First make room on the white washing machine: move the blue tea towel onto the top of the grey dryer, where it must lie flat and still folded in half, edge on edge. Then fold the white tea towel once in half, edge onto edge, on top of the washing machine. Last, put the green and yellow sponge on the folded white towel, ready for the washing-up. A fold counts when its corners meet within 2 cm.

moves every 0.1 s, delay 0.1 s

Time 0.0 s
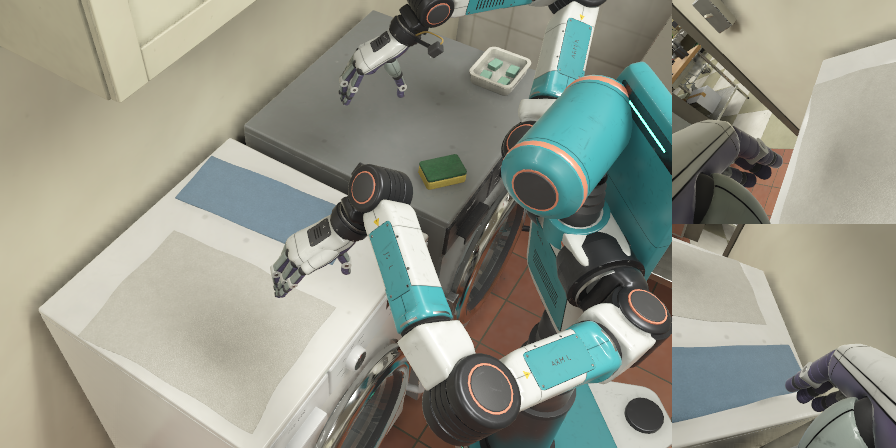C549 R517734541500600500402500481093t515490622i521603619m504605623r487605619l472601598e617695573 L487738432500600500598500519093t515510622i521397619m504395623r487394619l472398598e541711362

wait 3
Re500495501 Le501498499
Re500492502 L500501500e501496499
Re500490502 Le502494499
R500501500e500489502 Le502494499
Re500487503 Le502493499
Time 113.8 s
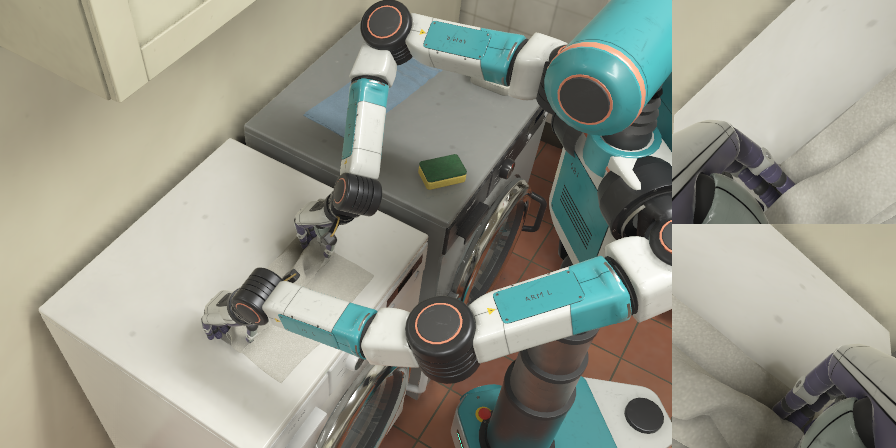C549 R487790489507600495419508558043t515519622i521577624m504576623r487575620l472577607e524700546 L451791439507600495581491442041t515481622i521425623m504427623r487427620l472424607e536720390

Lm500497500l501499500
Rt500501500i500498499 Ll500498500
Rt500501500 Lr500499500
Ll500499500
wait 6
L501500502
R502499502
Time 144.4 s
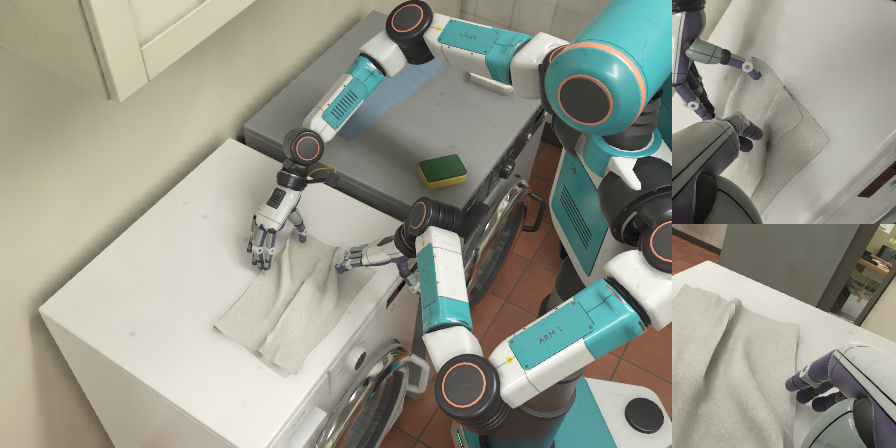C549 R473791487512596473430489429093t508493622i521604619m504605623r487606620l471602598e539711563 L521785461502596472583483447093t515537605i521370599m504368603r487368599l468376576e548739378

R510502506t507497500
R507505504
R503505501
R501503500
hold
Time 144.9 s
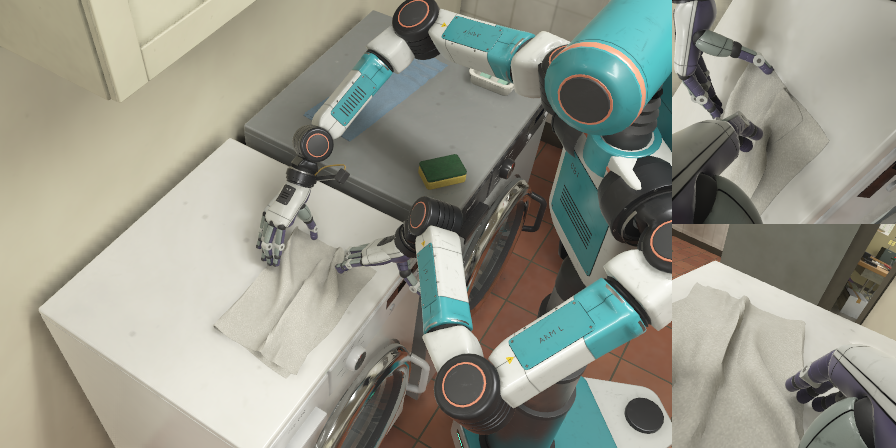C549 R476792489511596473430488429093t514490622i521604619m504605623r487606620l471602598e541711565 L521785461502596472583483446093t515537605i521370599m504368603r487368599l468376576e548739378

hold
R501503500t501500500
R501504499
hold
R502504499
hold
R502504500
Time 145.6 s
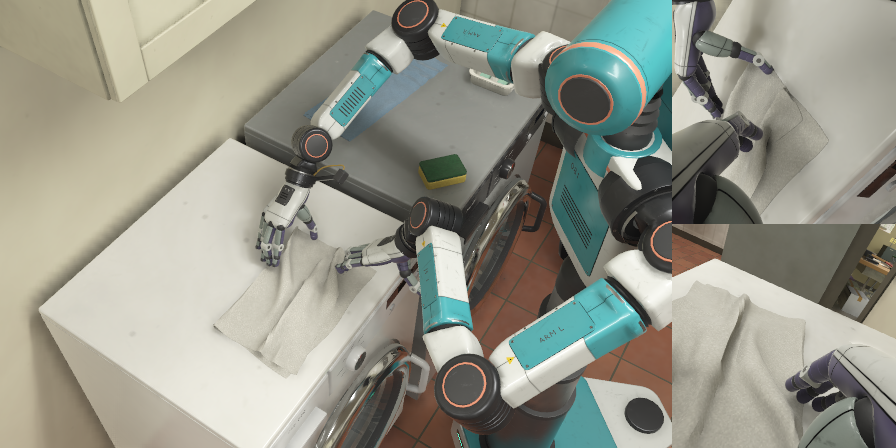C549 R476792490512596474430489429093t516490622i521604619m504605623r487606620l471602598e541711565 L521785461502596472583483446093t515537605i521370599m504368603r487368599l468376576e548739378

hold
Rt499500501
hold
L500500502
R503505499 L499502507500499500500
L498504514500498499500
L497507520500497499500
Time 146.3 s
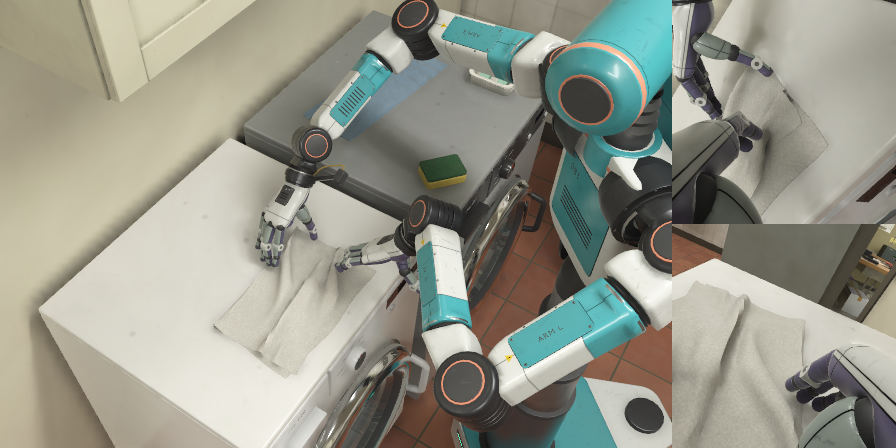C549 R475792489512596474430489429093t515490623i521604619m504605623r487606620l471602598e541711565 L521785462502596472583483447093t515537605i521370599m504368603r487368599l468376576e548739379

Rt499501499 L497511521
L498516514
L498517506
R502505499 L498514502
L499510501
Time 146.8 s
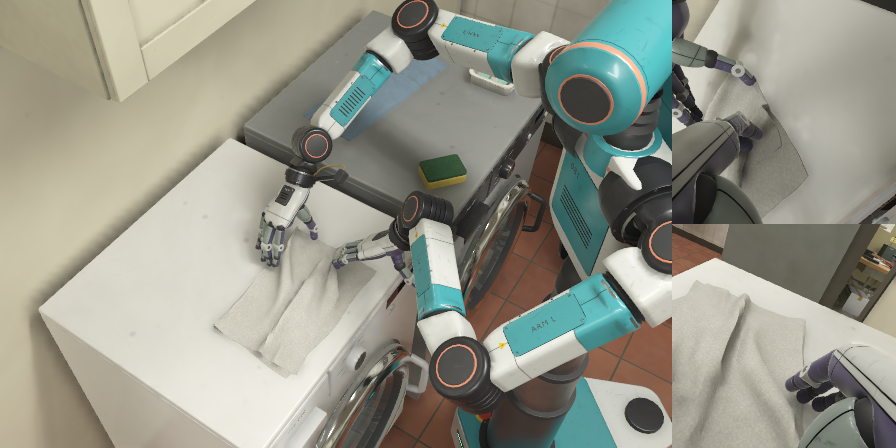C549 R476792490512596474430490429093t515490621i521604619m504605623r487606620l471602598e541711565 L520793470504596472584482449093t515537605i521370599m504368603r487368599l468376576e548743388

hold
Rt498501500 L500501500
L499500500500499500500
hold
hold
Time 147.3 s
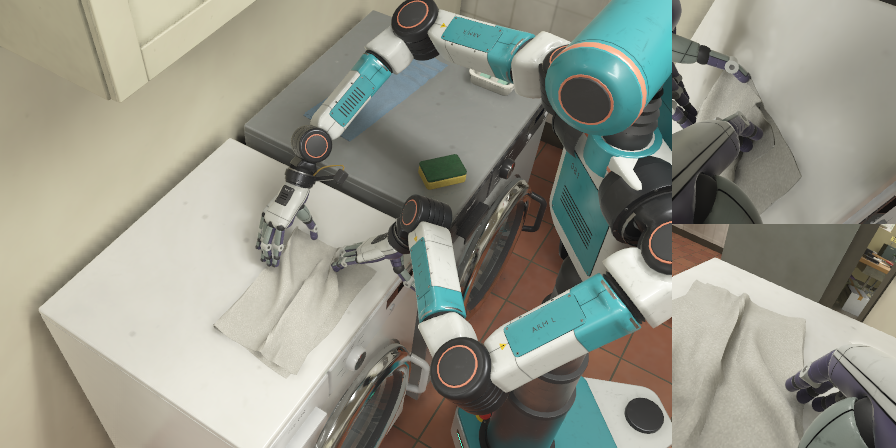C549 R476792490512596474430490429093t516490621i521604619m504605623r487606620l471602598e541711565 L519795470504596472585482450093t515537605i521370599m504368603r487368599l468376576e549744388

Rt498502501
hold
L500500500
L500502500
L500503500
Rt497502501 L500503500
Rt497503501
hold
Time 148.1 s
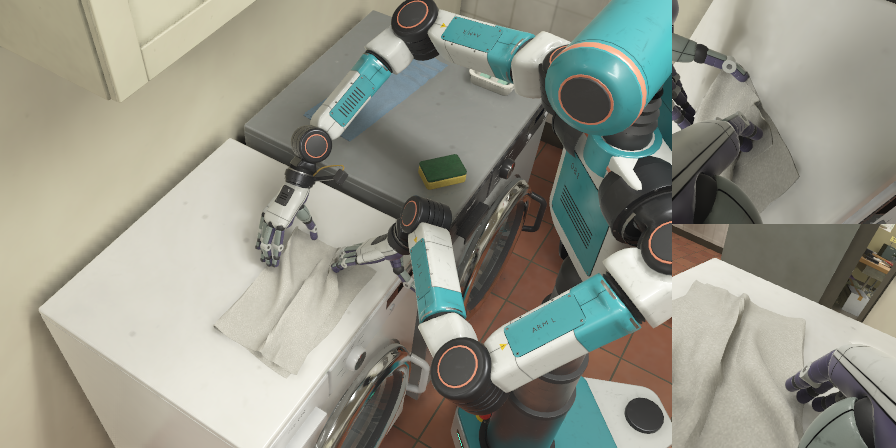C549 R475792489512596474430490429093t515489622i521604619m504605623r487606620l471602598e541711565 L519796470504596472585482450093t515537605i521370599m504368603r487368599l468376576e549744389

L500501500500500500500
hold
Li500500501m501500501
hold
L500501500
L500502500
Rt498503500 L502502499
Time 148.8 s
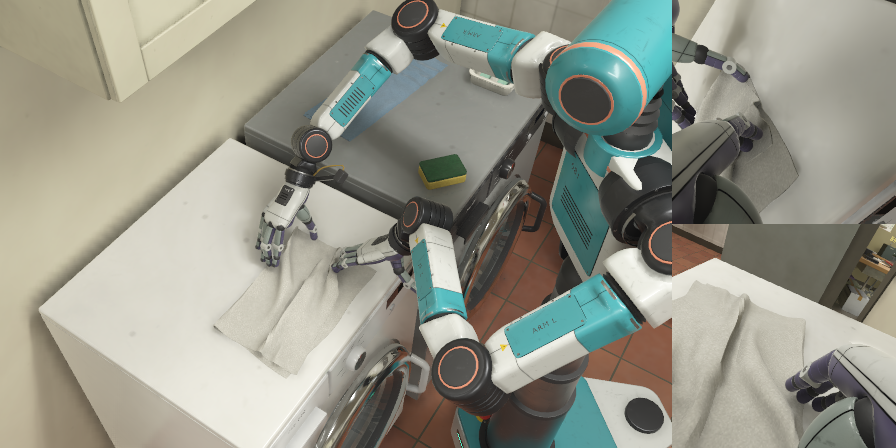C549 R476792489512596474430490429093t515490622i521604619m504605623r487606620l471602598e541711565 L520796470503596472585483450093t515537605i521369599m504368603r487368599l468376576e549745388

L505502497
L509502496i500501501
Rt497502500 L513502494m501502501
L515503494i500502501
L515503493
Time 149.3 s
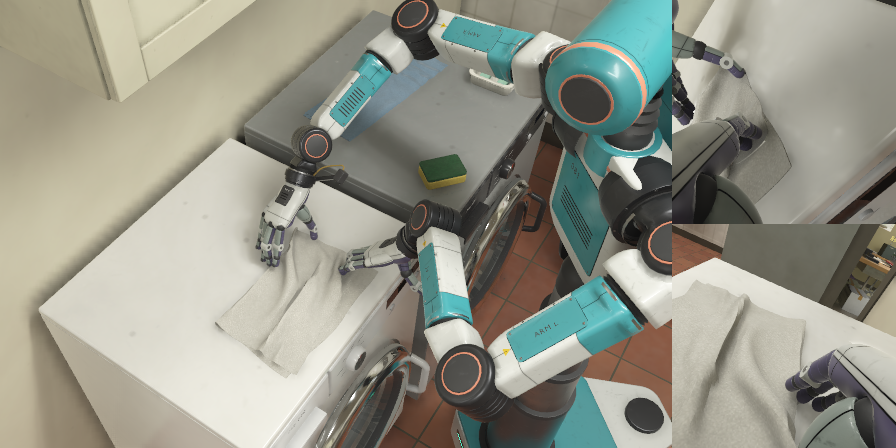C549 R476792490512596474430490429093t515490622i521604619m504605623r487606620l471602598e541711565 L524796468502596473585484450093t515537605i521368598m504366602r487368599l468376576e550746386

L514503494i501503502m501503502
L512502494m501504502
Rt497501500 L510503495i501503502
L508503496m501505502
Li501504503m500504503
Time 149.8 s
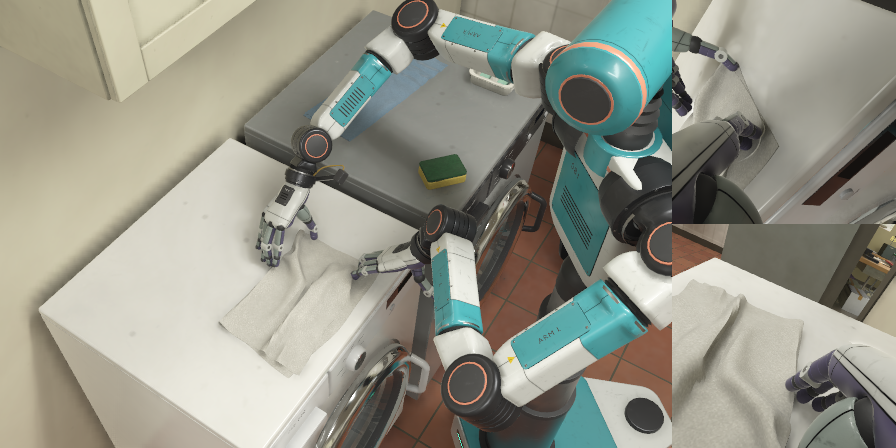C549 R476792490512596474430490429093t515490622i521604619m504605623r487606620l471602598e541711565 L530796465502596473585484450093t515537605i521369598m504367602r487368599l468376576e553747383

Lm500504503
Lm500504503
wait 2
Lm500505503
hold
L503503499m500505504
L505502498i501504504
L506502498
L507503498m501504503
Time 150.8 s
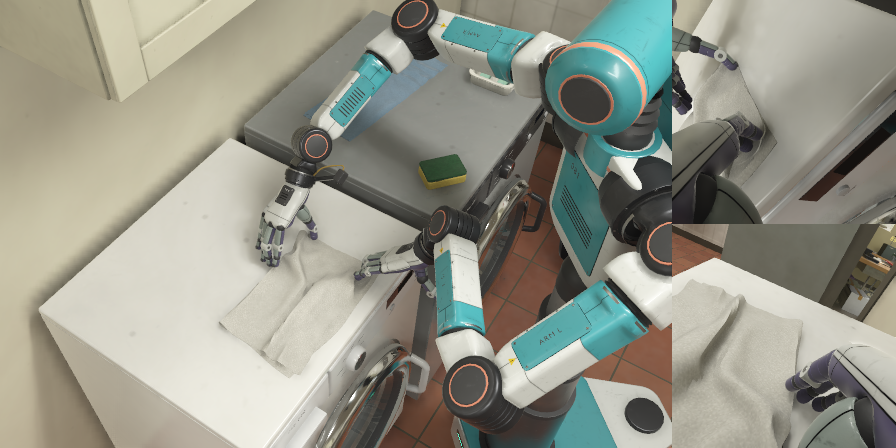C549 R476792489512596474430490429093t515490621i521604619m504605623r487606620l471602598e541711565 L531796465502596473585484450093t515537605i521370599m503368603r487368599l468376576e553748382

L506503498
L505503498i502503502
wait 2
R502505500 L502503499m502504502
Rt496502500 Lt499499500m501504503r500501501l501500501
R502498500 L502495499500501498500t499496502i500504504m501506505r500504504l501503504
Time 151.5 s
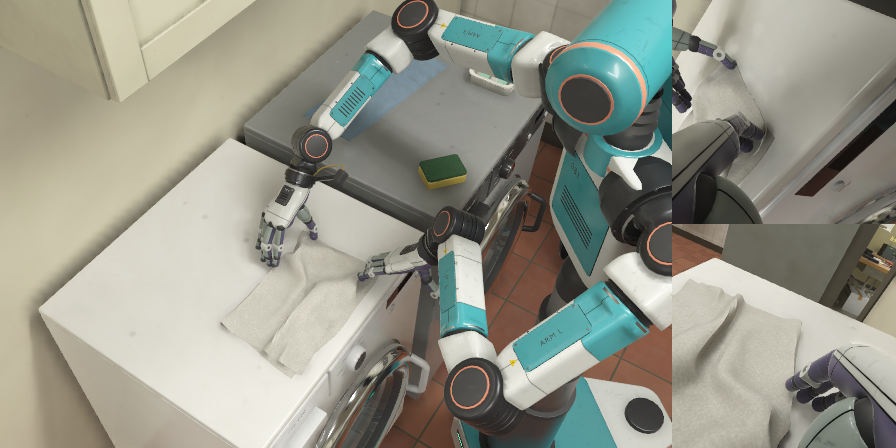C549 R476792489512596474430490429093t515490621i521604619m504605623r487606620l471602598e541711565 L532796465502596473585484450093t515537605i521370599m504368603r487368599l468376576e554748382

R503488500499502501500 L502483499t500493505i500507507m500508508r500507507l502505508
R505478499500506501500t498501500 L497475497501501499500t500492507i499509508m500510508r500510509l503508510
R509475500502510501500t502499501 L493474495502501499500t500489508i499510508m500510508r500511509l502507509
R511479500503511500500t503499501 L491479492502501499500t500489507i500511508m500511508r500511509l502508508
R511488499503511499500t503499500 L491488493502501500500t500490506i500511508m500511508r500511508l501508508
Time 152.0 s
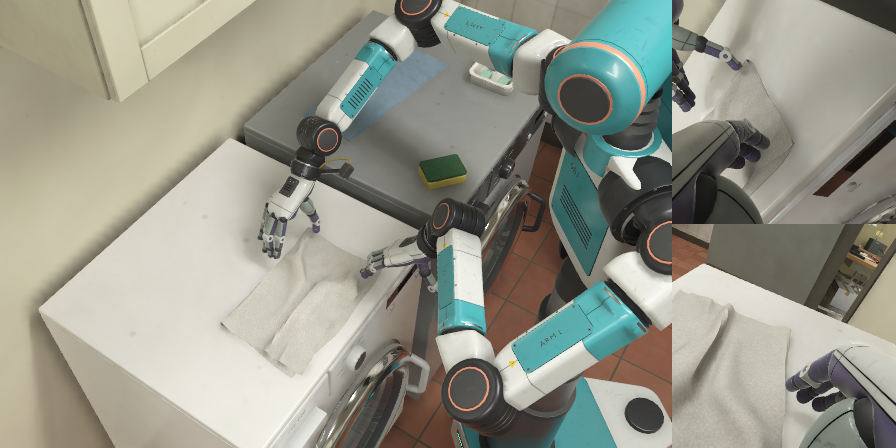C549 R478784490509596475423490437093t513491622i521604619m504605623r487606620l471602598e543700568 L531786463503597475584484448093t515526613i521381609m504381614r487380610l471385587e552744379

R511495499502511499500 L491494493502501500500t500491505i500512508m500511507r500511507l501510508
R509496499502510499500 L487496489503502500500i500506504m500505503r500507504l500509507
R505497500501506500500 L476495480504503500500t500496501i500505503m500505502r500506503l500504503e505487473
L466495471506503500500t500497501i500503501m500502501l500503502e508483466
L461494467507503500500t500496501i500503501m500501500r500502501
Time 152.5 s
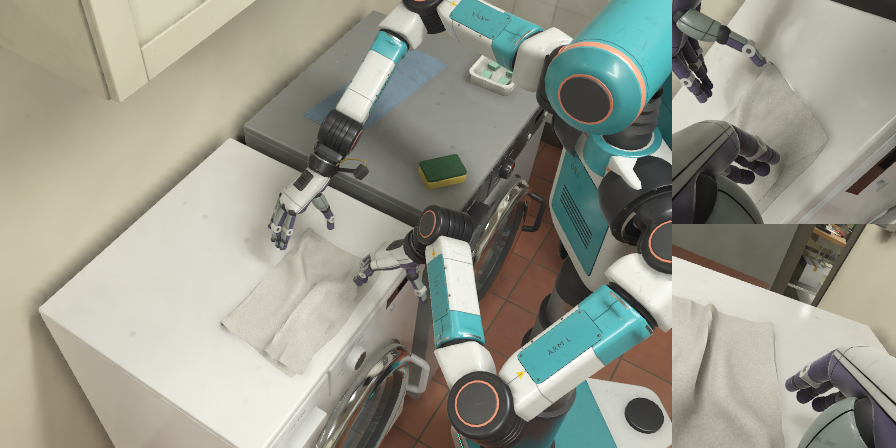C549 R483781490506597477414493449093t515490622i521604619m504605623r487606620l471602598e546699571 L521783456502598481582487444093t515514620i521394618m504393622r487393619l472396597e554738367

R503500499501503499500 L463494469506503500500t500494500i500506502m500504501
R510499499503508499500 L471495476505503500500t500501500i501500500m500501500
R516498499504513499500 L479497483504502500500t500496501i500501500m500501500
R518498498504517500500 L483498486503501500500t500486503i500505501m500503500
R518498497504518500500 L484499488502501500500t500500501i500498500m500499500
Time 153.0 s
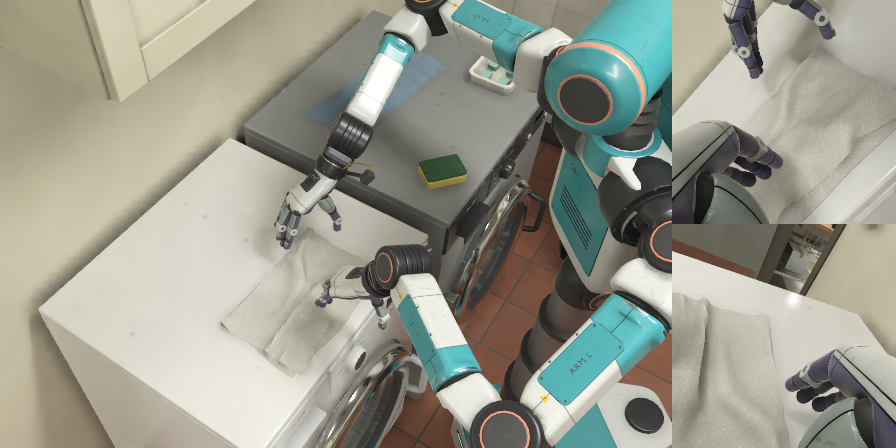C549 R486781489505598480409496459093t515490622i521604619m504605623r487606620l471602598e548702572 L506781443502599490579492439093t515511621i522397619m504395622r487394619l472397598e558734357

R516498497504517499500 L486500490
R515499496504517499500 L487500491501501501500
R515500496504517499500e489504491 L485500489502501501500
R516500495504517499500e486504488 L482500487502501500500
R516499495504518499500e484505486 L478500486502501500500
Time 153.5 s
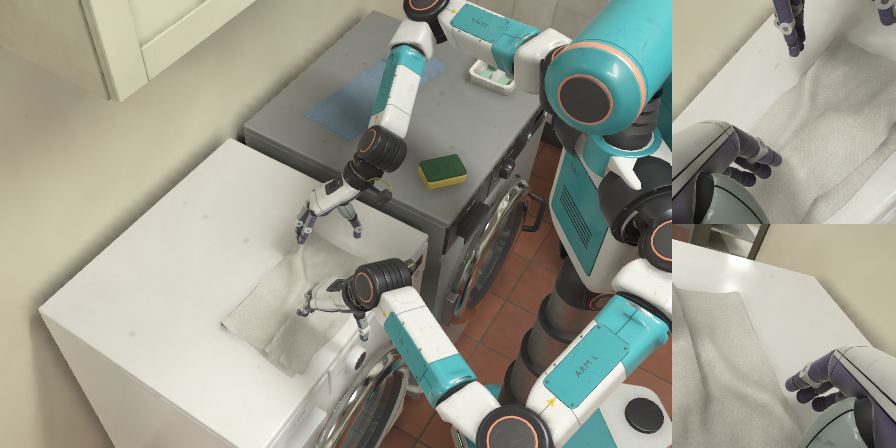C549 R495780488500599486400499491093t515490622i522604619m504605623r487606620l471602598e546706570 L498780437502600493578494437093t515510622i522395619m504394622r487394619l472397598e559732355

R517500495505518499500 L475500485502501500500
R517500495505517498500 L475500483503501500500
R516499495504516498500 L476500484503501500500e497493499
R515500496504515499500 L478500485502501500500
R512500497504512499500 L481500488502501500500
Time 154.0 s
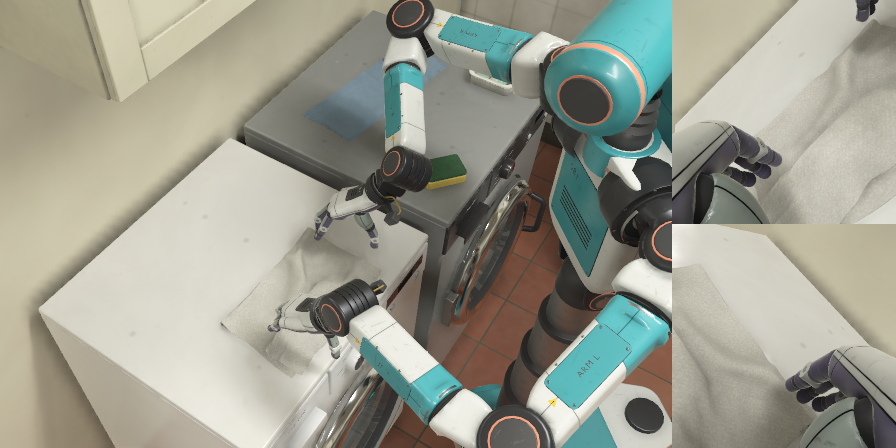C549 R504780485498600495404500526093t515490622i522604619m504605623r487606620l471602598e535710560 L483781428502600498576497435093t515511622i522395619m504394622r487394619l472397598e557728354

R509500497503509499500e488502485 L487501491
R506500498502506500500e491499489 L492500495
Re496499496 L497499498500500501500
hold
hold
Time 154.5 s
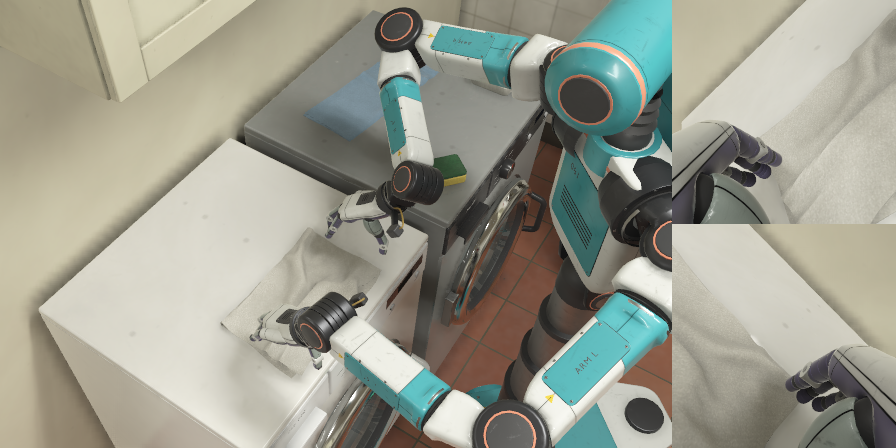C549 R508780485498600499408499538093t515490622i522604619m504605623r487606620l471602598e532711555 L478781425502600499576498435093t515511622i522395619m504394622r487394619l472397598e556728355

hold
L500500500
hold
hold
R500500499
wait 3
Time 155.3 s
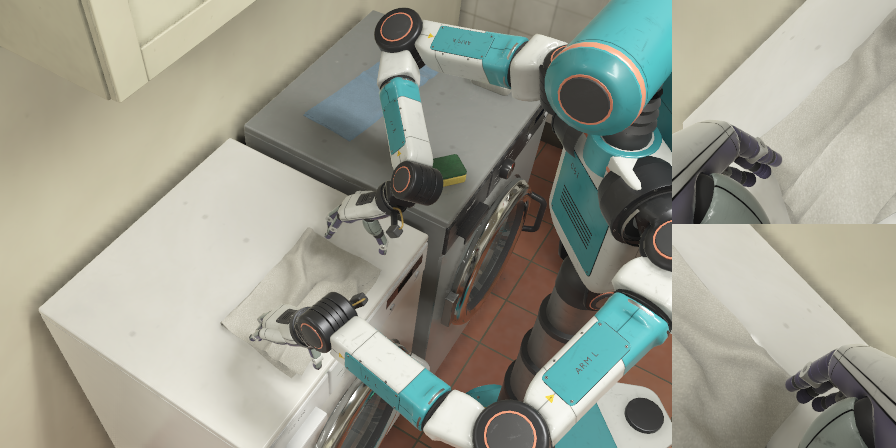C549 R507780484498600499407499538093t515490622i522604619m504605623r487606620l471602598e532711555 L478781425502600499576498435093t515511622i522395619m504394622r487394619l472397598e556728355

R498502500500501499500 L496502505502500502500
R494505499 L490504512504500504500
R489509498500501499500 L485507517505500507500
R486513498501502499500 L482510520506500508500
R489519498 L487515514505500506500
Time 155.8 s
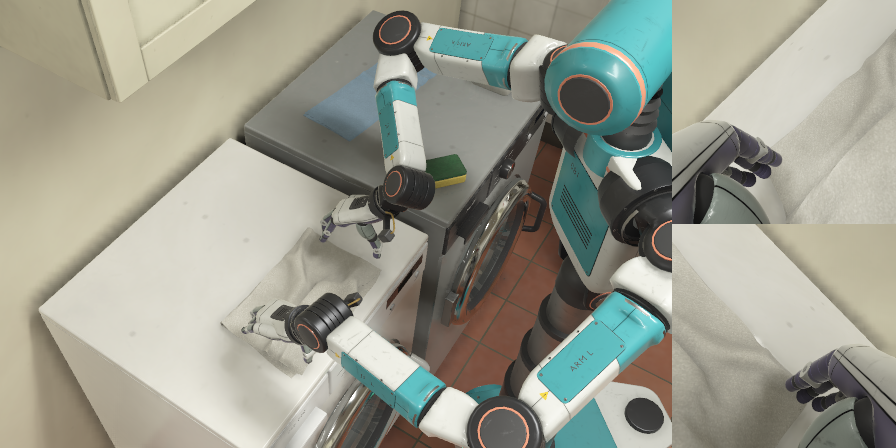C549 R503784484500600500408500540093t515490622i522604619m504605623r487606620l471602598e531713553 L472784432493600506575509435093t515511622i522395619m504394622r487394619l472397598e555732360

R494522498500501500500e497509492 L494518507
R498519499e498507494 L498515502
R500513500 L500511501
R501506500
hold
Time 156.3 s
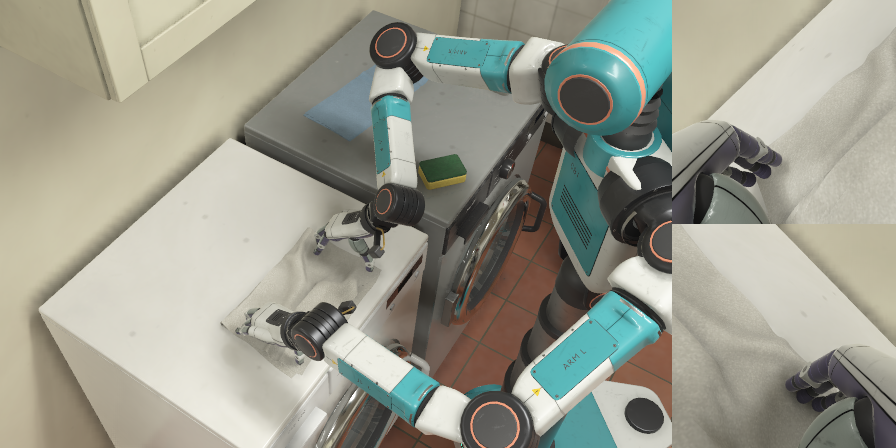C549 R501793483500600500409500541093t515490622i522604619m504605623r487606620l471602598e530716550 L470791434491599508575512435093t515511622i522395619m504394622r487394619l472397598e555736363

R500500500
hold
hold
R501502500
R501504500
R500505500
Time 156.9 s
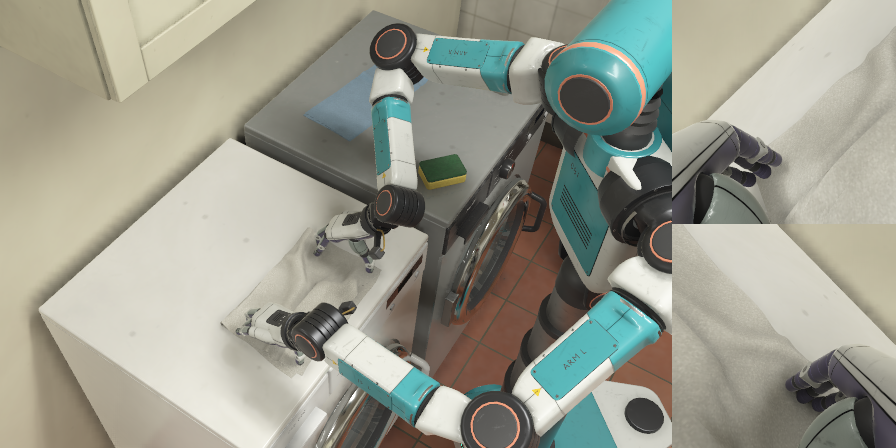C549 R501794483500600500409500541093t515490622i522604619m504605623r487606620l471602598e530717550 L470791434491599508575512435093t515511622i522395619m504394622r487394619l472397598e555736363

R500506500
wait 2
R502506501t502501501
R502507501
Rt503501501
Rt503502501 L500501501
R502506501 L500502500
Rt503503501 L500502500
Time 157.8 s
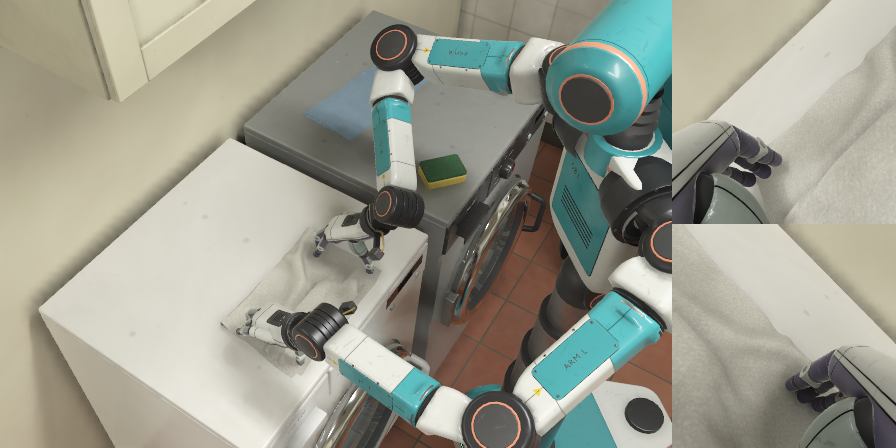C549 R501794483500600500409500541093t514489622i522604619m504605623r487606620l471602598e530717550 L470791434491599508575513435093t515511622i522395619m504394622r487394619l472397598e555736363

Rt503503501 L499502500
Rm501499501
L500501500
Rt504503501m501499501 L499501499
L496502498
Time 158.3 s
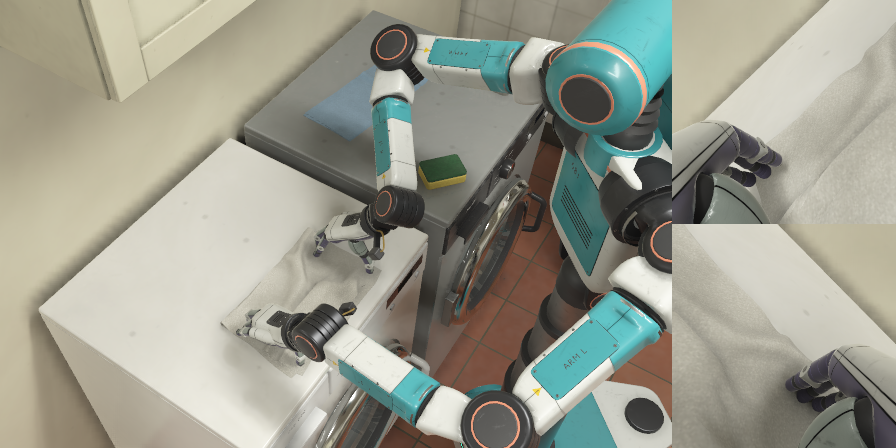C549 R501794483500600500409500541093t514489622i522604619m504605623r487606620l471602598e530717550 L470792434491599508575512435093t515511622i522395619m504394622r487394619l472397598e555736363

Rt504504501 L494502496
L493502495
R501506500 L493502495t499498500
L493502496t497498500
Rt502504501 L495502496
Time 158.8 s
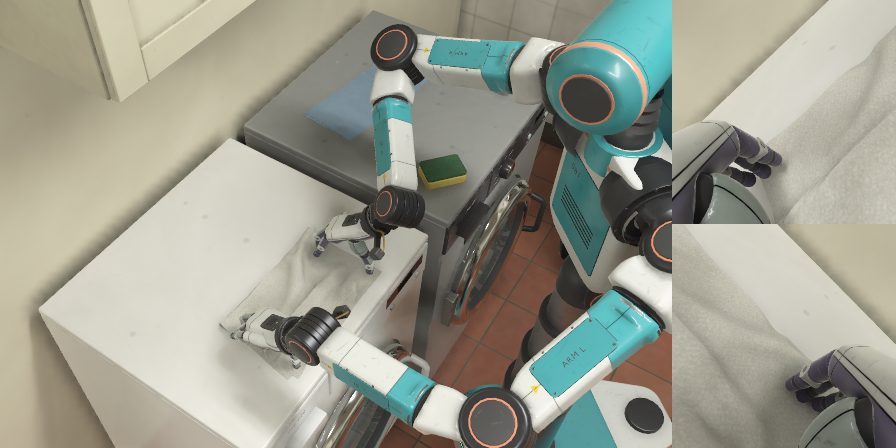C549 R501794483500600500409500541093t517489622i522604619m504606623r487606620l471602598e530717550 L467792432491599508575512435093t518512621i522395619m504394622r487394619l472397598e554736365

Rt501504501 L496502497t496498500
Lt495498500
Rt500504501m500498500 Lt494498500
Rt499505501
Lt494498500
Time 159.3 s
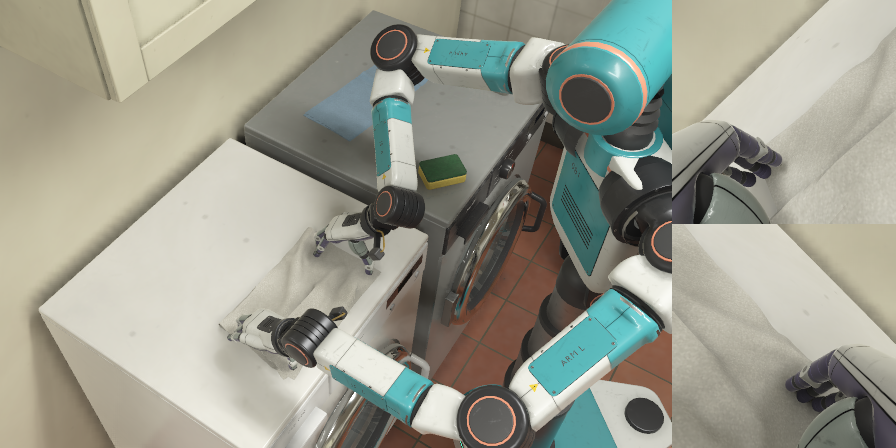C549 R501794483500600499409500541093t517489622i522604619m504606623r487606620l471602598e530717550 L466792431491599508575512435093t517511621i522395619m504394622r487394619l472397598e553735365

Rt499505501 Lt494498500
Rt498505501
Rm501497501
Lt496499500
Rt498505501
R501499501500499500500 L499498499500501501500t496503498i500496498m500496498r500496498l500497498
R501488501500496500500t497505501m501496501 L499491499500503502500t496508495i500492495m500493496r500492495l500494496
R498480500499493500500 L503484498500507504500t500512493i500490494m500490494r500490494l500493495
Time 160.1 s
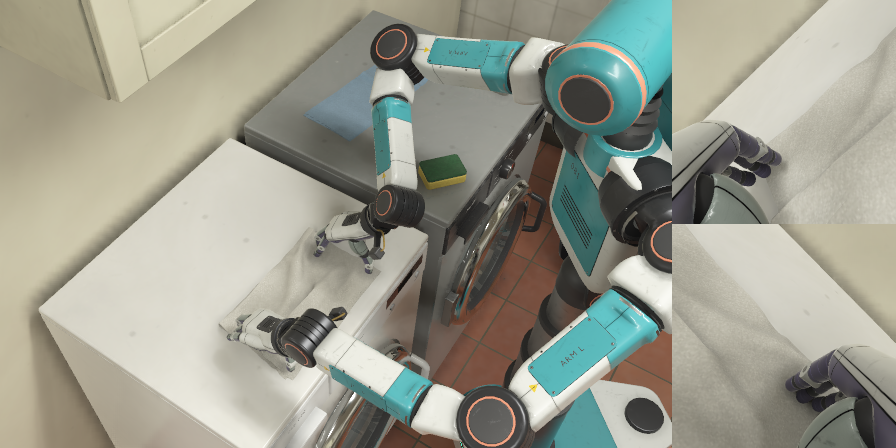C549 R501792483501600499408501539093t515494623i522604619m505603623r487606620l471602598e530716551 L465791431490599508574512434093t511513620i522392617m504391621r487390617l472395596e553735364

R494477498498489500500t500498500m500501500 L509480498499511505500t501511495i500490494m500490494r500494496l500494495
R491482498498487500500t501496499 L511485497498514506500t503507497i500493494r500494496l500495495
R491491498498486500500m499503499e506487512 L509492498498515507500t503503499i500495495r500496497l500495496
R492497498497485499500e507490511 L508497498498515507500i500497497m500499499
R491497497497485499500e507491511 L509499497498514506500i500501500
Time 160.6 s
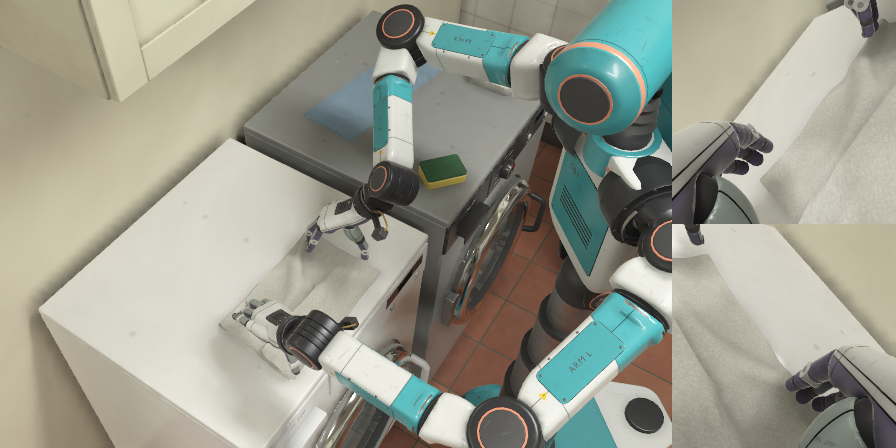C549 R497785482502600496401503515093t515491622i522604619m504605623r487606620l471602598e534709558 L470784430481598508553517417093t515522616i522380609m504381615r487381611l472386589e556733359

R490498497497484500500 L509500498498513505500
R488498497497484500500 L508500498499511505500
R488499497497484499500 L508500498499510504500
R488499496496483499500 L508500497499510504500
R489499496496484500500 L508500497498511505500
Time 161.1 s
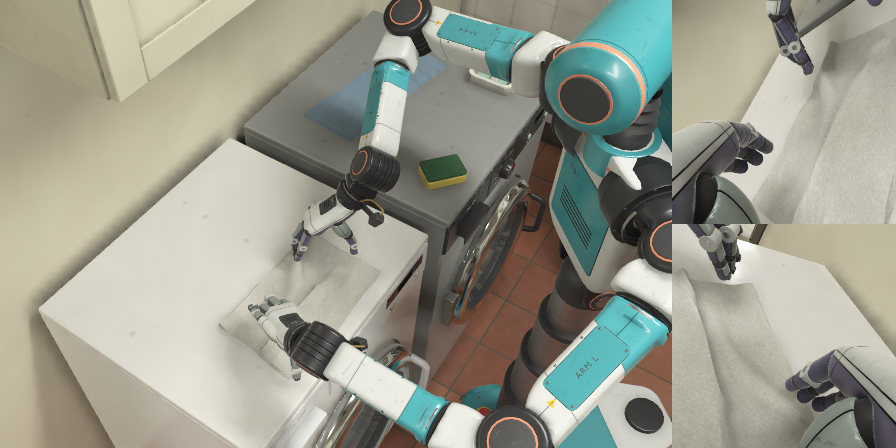C549 R491784480506599491401504484093t515490622i522604619m504605622r487606620l471602598e537706562 L474784428474596510533519407093t515522616i521382610m504381614r487380611l471386589e559734356

R489499497497486500500 L509501497498513506500
R490499496498487500500 L510501498498515506500
R491499495498488500500 L510502499498515506500
R493499495497489500500e496494496 L509502499498515507500
R493500496498490500500 L509503500498515507500
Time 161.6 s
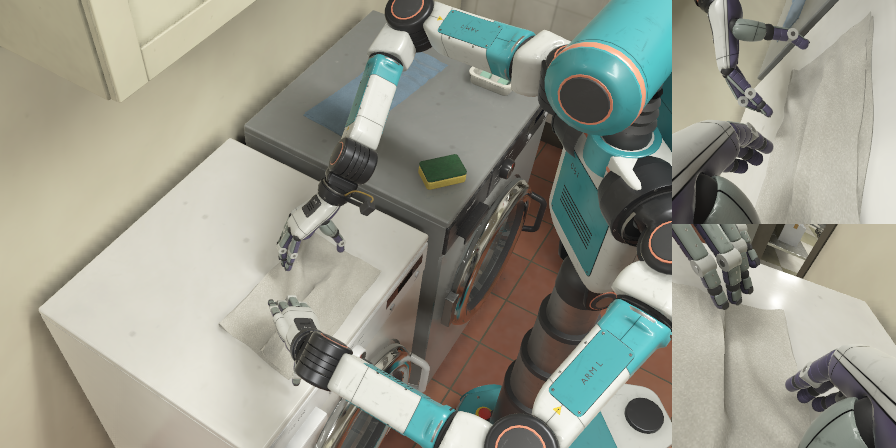C549 R486784477508599488407503462093t515490622i522604619m504605622r487606620l471602598e537704562 L478785428466593514508518402093t515522616i522382610m504381614r487380611l471386589e561735355

R493500495498491500500 L508503500497516507500
R494501494498492499500 L507504501497516507500
R494500494499493499500 L506504502498515507500e498501503
R495500494499494500500 L506505502498515507500e497500503
R494501491499493500500 L506505502498515506500
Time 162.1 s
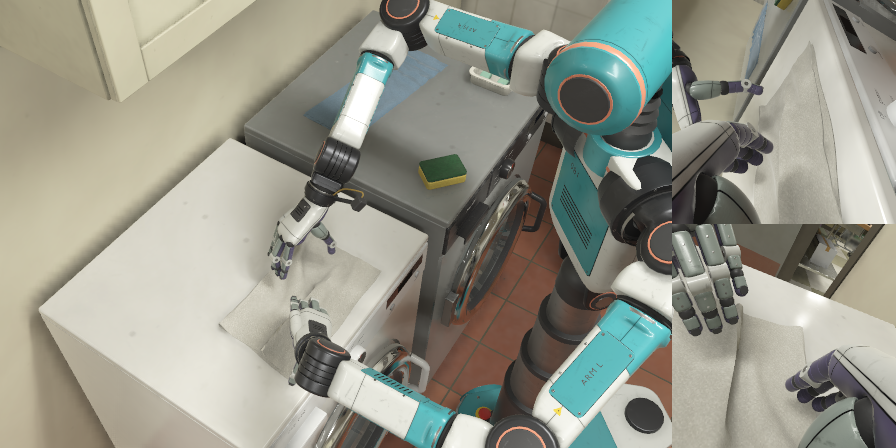C549 R482784474511599487415503448093t515490622i522604619m504605622r487606620l471602598e534701559 L482787428459589521476512404093t515522616i522382610m504381614r487380611l471386589e562737355

R491503487498491500500 L505505503498513505500
R487503482498488500500 L503504502498511505500
R486504479498485499500 L503503502498510505500
R484503477497483500500 L504503502499510504500
R483503477497483500500 L504503502499509504500
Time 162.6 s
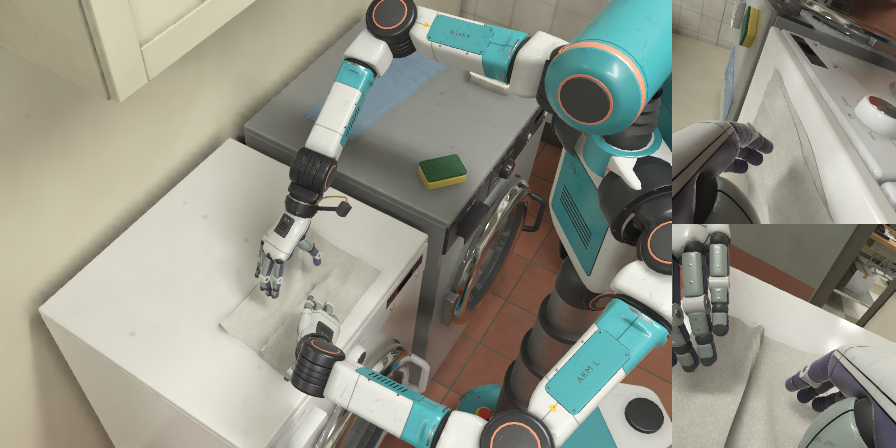C549 R476786465515598486428501430093t515490622i522604619m504605622r487606620l471602598e527699550 L484789430455585528454505411093t515522616i522382610m504381614r487380611l471386589e561738358

R484504478497484500500 L503503502498509504500
R487503480497486500500 L503503502498508503500
R490503484497488500500 L502502501499506503500
R493502488498491500500 L502501501500505502500
R496501493499495500500 L501501501500503501500
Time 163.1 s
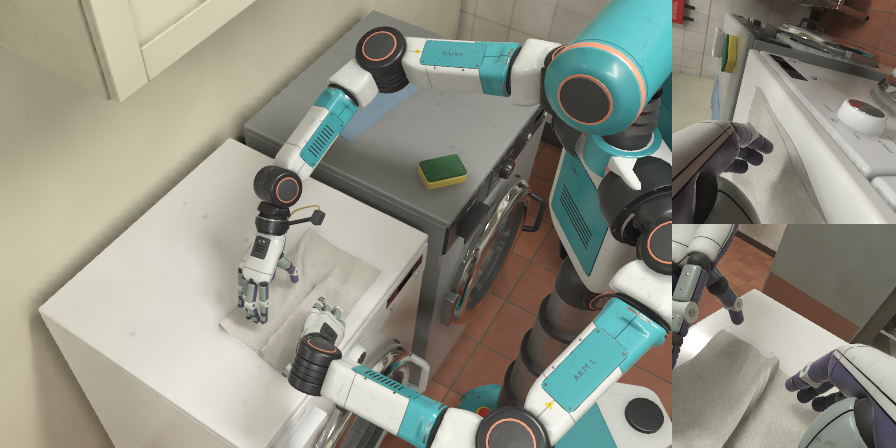C549 R469788455520597486449498414093t515490622i522604619m504605622r487606620l471602598e522711539 L485791431454583533441500419093t515522616i522382610m504381614r487380611l471386589e560738359

hold
hold
L501499500
hold
L500500503500499500500
L500500509499497500500
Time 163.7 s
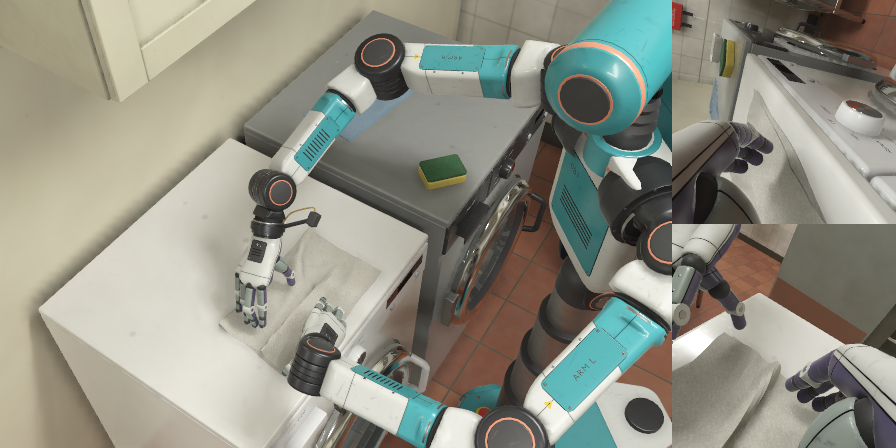C549 R468788454520597486451497413093t515490622i522604619m504605622r487606620l471602598e521713536 L485791431455583534440500420093t515522616i522382610m504381614r487380611l471386589e559739360

R501502499501500501500 L501501513499496500500
R501507497502501503500 L500504514499496500500
R501509496502501503500 L500507511500496500500
R501509497 L500507505
R501506499501500500500 L501505501
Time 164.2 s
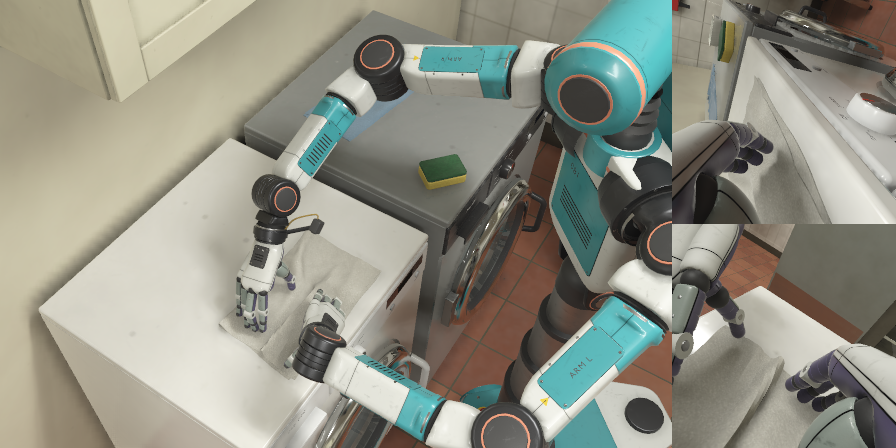C549 R468792452517598488451498413093t515490622i522604619m504605622r487606620l471602598e521713535 L485794437453583529446499416093t515522616i522382610m504381614r487380611l471386589e559741362

R501503500
hold
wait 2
L500501500
L500503500
L500504501
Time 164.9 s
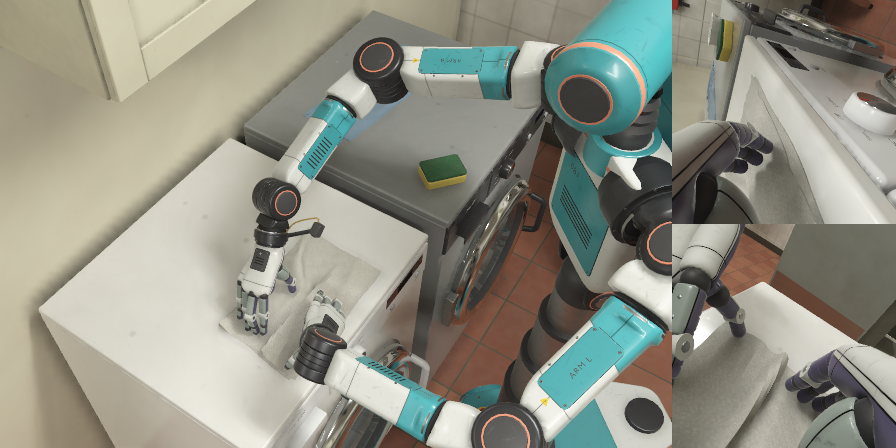C549 R468793452517598488451498413093t515490622i522604619m504605622r487606620l471602598e521714534 L485795437453583530446499416093t515522616i521382610m504381614r487380611l471386589e559741362

L500503500
L501503500
Lt500503499i500501500
Lt500504499
hold
Lt501503499
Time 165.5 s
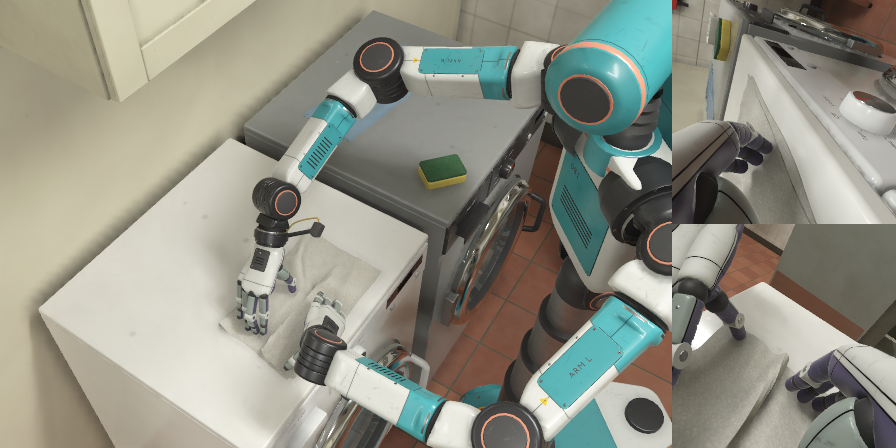C549 R468792452517598488451498413093t515490622i522604619m504605622r487606620l471602598e521714534 L485796437452583530446499416093t513525615i521382610m504381614r487380611l471386589e559742363

L500503499t502501499
L500504499
L500505500
L501505500t503502499
R500501501 L501505500
L501506500t504503499i502503502
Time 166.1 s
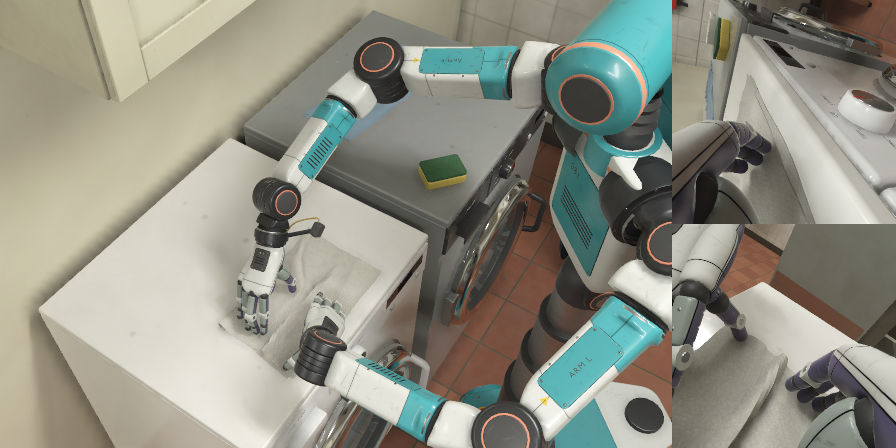C549 R469793452517598488451498413093t515490622i522604619m504605622r487606620l471602598e521714534 L485796437452583530446499416093t513524615i520381609m504381614r487380611l471386589e559742363

R500502500 Lt505503499
L501506499i503503502
R499502500 L501507499t506501499
R499503500 Li504503502
R498504501 Lt507500499
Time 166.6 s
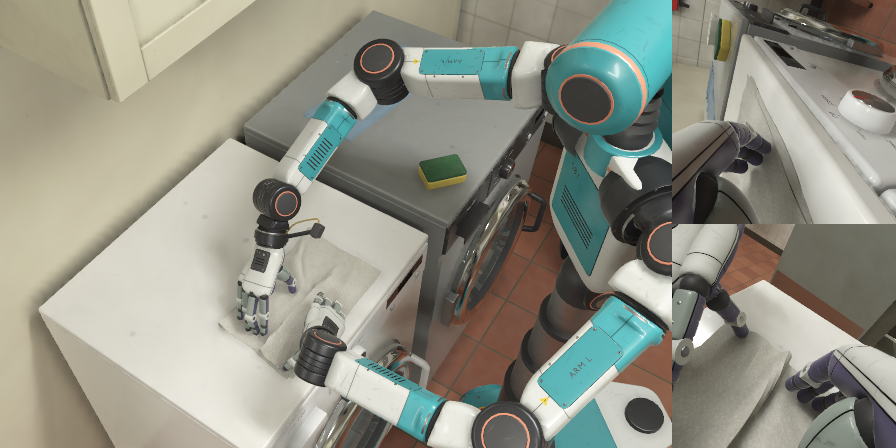C549 R468793453517598488451498413093t515490622i522604619m504605622r487606620l471602598e521714534 L485796437452582530446499416093t512525615i520381610m504381614r487380611l471386589e559742363

R495504503 L501507500
R492504506 Lt508504498i504504502
R490504508m500500501
R491503508t497500501 Li504505503
R491503507t496500501 Lt508503498
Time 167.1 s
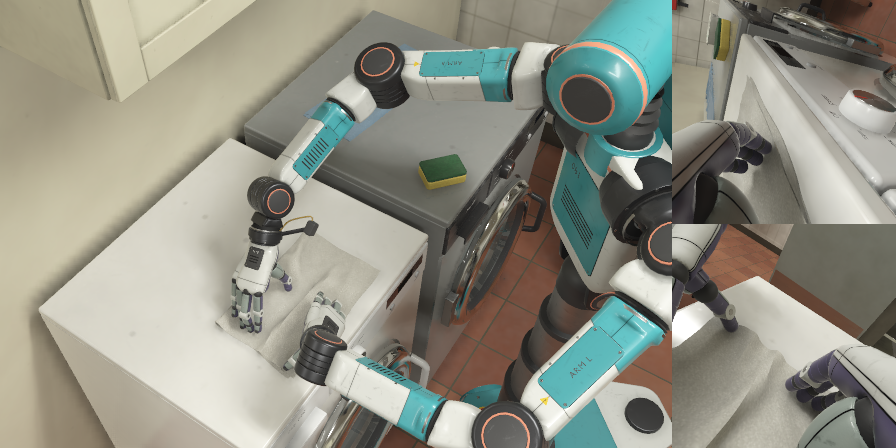C549 R465794455517598488451498413093t518490622i522604619m505606623r488606619l471602598e521716533 L485796437452582530446499416093t514525615i520382610m504381614r487380611l471386589e559742363

R493504505t495500500m499499500r500499500 Li505504503
R495504504 Li505504502
Rt494500499m498499500 Lt508503498
Rt494500500r499499500
Rt493500500m497500500 Lt508505497
Rt493501500
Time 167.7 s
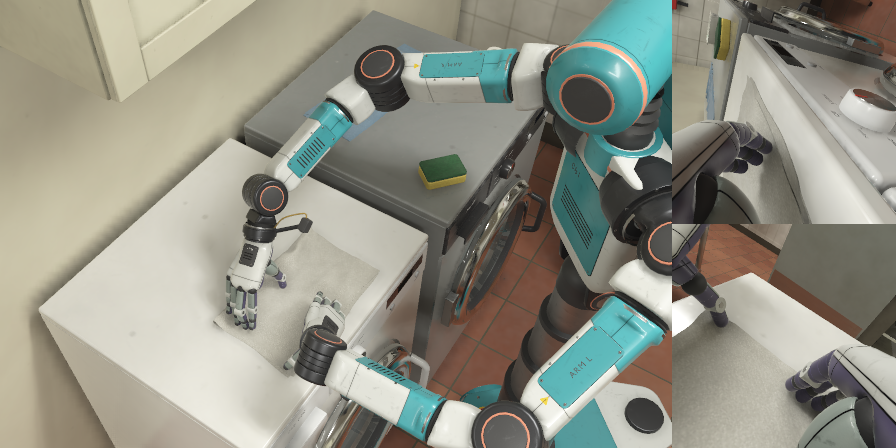C549 R463794456517598488451498413093t517490622i522604619m504605623r487605619l471602598e521717533 L485796437452582530446499416093t514522616i521382610m504381614r487380611l471386589e559742363

Li505505503
Rt492501499 Lt509506497
R499502503t495502499i500498500m499498500r500497500l500499501 L501507499
R499491503t498502500i500499500m499500500r500495500l500497502 L501501498
R499478503500499500500t499515502i500493502m500495501r500494500l501496502 L501491497499499498500t508505496
R503464505t502528502i499487503m501492501r500496500l501496502 L498474493499498498500
R507459511500498501500t502533500i499485503m501490501e504474521 L495458489499497498500t500504498i499500500
